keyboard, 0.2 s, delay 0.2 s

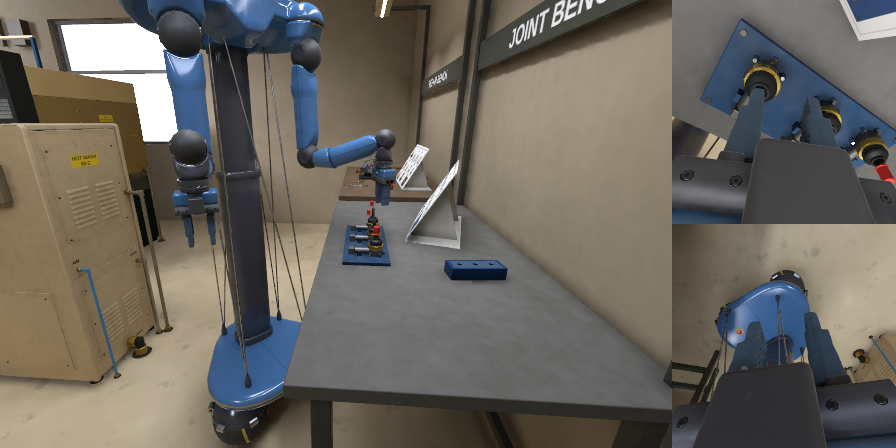R -328 276 710, 0 100 0, -94 0 -35, 38. L 176 285 1146, 0 100 -1, 35 -1 -94, 36. Base. Camera 424, 0 31 95, 100 0 0

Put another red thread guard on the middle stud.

L> a2 f10 w46 q8
